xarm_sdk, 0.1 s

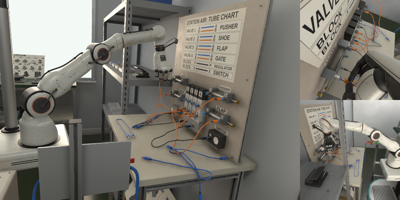R 796 138 1117, 34 40 -85, -20 -85 -48, 0, tips 26 53 155, 26 77 157, 10 64 89, -14 61 79, -32 60 72. Base. Camera 74 -988 1311, 46 85 -24, 88 -46 8
arm.set_servo_cartesian([796.3, 138.3, 1116.9, -150.6, -12.0, -20.1])
arm.set_gripper_position(0)
arm.move_thumb(25.7, 52.7, 154.8)
arm.move_index(26.1, 77.5, 156.9)
arm.move_middle(9.5, 64.2, 88.7)
arm.move_ring(-14.2, 61.4, 78.7)
arm.move_little(-31.7, 59.7, 71.5)
base.move(0.0, 0.0, 0.0)

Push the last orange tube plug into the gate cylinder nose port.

arm.set_servo_cartesian([798.8, 138.2, 1116.4, -150.6, -12.0, -20.0])
arm.move_thumb(27.5, 62.0, 150.5)
arm.move_index(27.3, 69.4, 152.8)
arm.move_middle(9.5, 64.2, 88.9)
arm.move_ring(-14.3, 61.7, 78.4)
arm.move_little(-31.1, 59.7, 71.5)
base.move(-0.1, 0.1, 0.0)
